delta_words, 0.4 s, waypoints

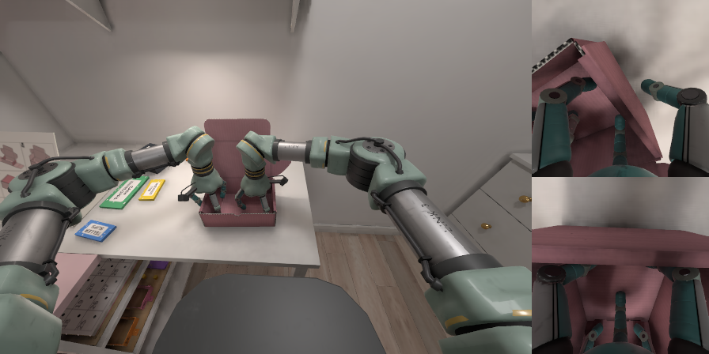R -32 500 407, 0 100 -1, -46 -1 -89, 73, tips 0 -44 147, 38 22 147, -39 23 146. L -183 486 406, -1 100 0, -100 -1 -1, 72, tips 0 41 144, 39 -23 146, -39 -23 146. Base. Camera 518, 0 67 75, 100 0 0

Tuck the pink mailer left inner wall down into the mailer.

R right 2 down 9 tipaway 0 close 2t500500500i500500501m503501500 L left 2 down 12 away 2 close 15t500493492i493504492m507504492 B500500500
